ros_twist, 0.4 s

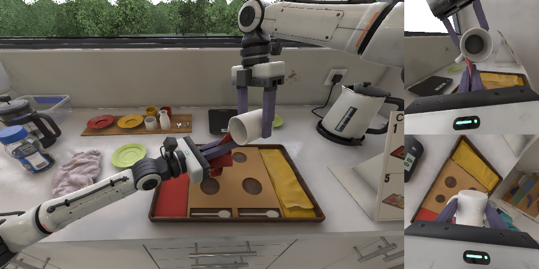R 503 -169 199, -27 -10 -96, -86 -42 29, 76. L 506 -119 146, 41 -91 -1, -91 -41 0, 4. Base. Head -3 39. Camera 156 -5 465, 78 -4 -63, -5 -100 0

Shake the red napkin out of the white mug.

right_twist: {linear: {x: 0.000, y: -0.002, z: 0.006}, angular: {x: 0.00, y: 0.00, z: 0.00}}
right_gripper: {position: 0.037}
left_twist: {linear: {x: 0.024, y: 0.028, z: 0.002}, angular: {x: 0.00, y: 0.00, z: 0.00}}
left_gripper: {position: 0.002}
cmd_vel: {linear: {x: 0.000, y: 0.000}, angular: {z: 0.000}}
head: {pan: 0.00, tilt: 0.00}
